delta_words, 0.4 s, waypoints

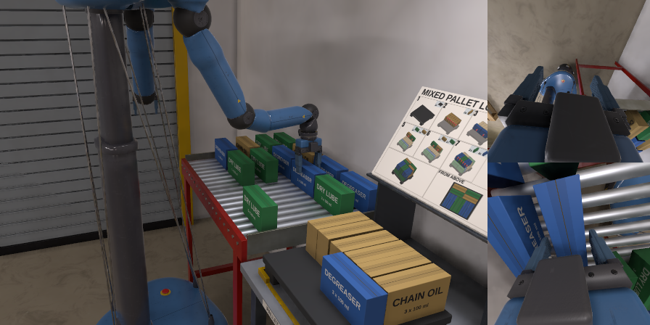R 265 598 1581, 4 100 -8, -92 0 -38, 76. L -505 503 2143, 0 100 0, 97 0 25, 94. Base. Camera 687, 0 34 94, 100 -1 0

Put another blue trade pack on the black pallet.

R away 1 close 31 L right 0 B500500500
